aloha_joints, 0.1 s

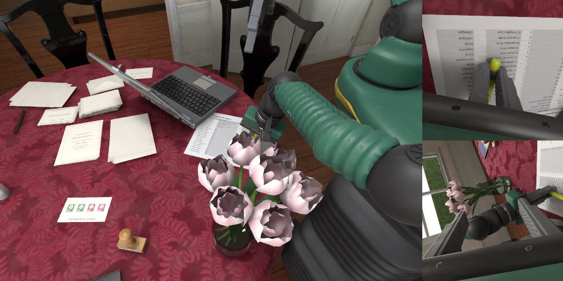R joints 103 42 23 98 29 90 -59, 241 -478 292, 57 70 -43, -20 -39 -90, 77. L joints -26 98 78 79 -107 66 147, 298 -329 19, 11 -23 -97, 59 -77 25, 11. Torso joints 660. Camera 590 65 590, -25 -61 -75, -92 40 -2
[-0.456, 1.717, 1.365, 1.373, -1.865, 1.156, 2.565, 0.10, 1.805, 0.741, 0.400, 1.713, 0.507, 1.571, -1.030, 0.70, 0.660]

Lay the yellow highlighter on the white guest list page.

[-0.457, 1.720, 1.363, 1.372, -1.867, 1.153, 2.565, 0.05, 1.805, 0.741, 0.400, 1.713, 0.507, 1.571, -1.030, 0.70, 0.660]
